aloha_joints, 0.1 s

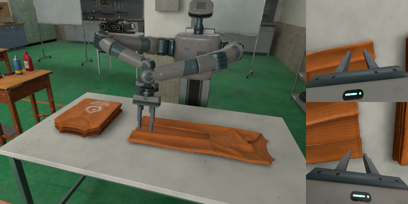R joints 106 47 -116 130 -96 72 -83, 485 -227 76, 8 0 -100, -26 -97 -2, 50. L joints 94 -10 -105 60 91 -75 71, 690 -166 78, 19 0 -98, 0 -100 0, 50. Torso joints 655. Base. Camera 1552 116 627, -88 -25 -41, -28 96 1
[1.648, -0.181, -1.829, 1.044, 1.591, -1.311, 1.235, 0.39, 1.842, 0.825, -2.027, 2.269, -1.679, 1.252, -1.448, 0.39, 0.655, 0.000, 0.000, 0.000]

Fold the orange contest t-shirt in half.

[1.625, -0.238, -1.829, 0.964, 1.576, -1.303, 1.219, 0.39, 1.828, 0.813, -2.031, 2.275, -1.706, 1.244, -1.518, 0.39, 0.655, 0.000, 0.000, 0.000]
